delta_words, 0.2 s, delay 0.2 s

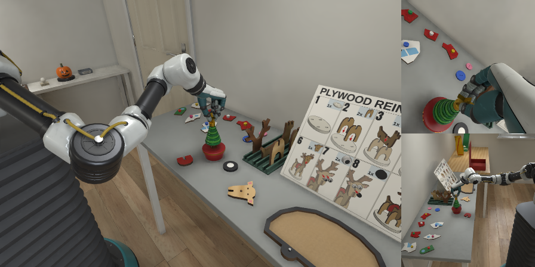R 9 353 729, 3 100 3, 76 -5 65, 3, tips 15 38 125, 24 57 126, 6 56 125, -10 43 56, -22 42 51. Base. Camera 1297, -4 50 87, 100 8 0

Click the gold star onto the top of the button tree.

R down 8 close 3t501514495i499494498m499492496r500500500l500500500 B500500500
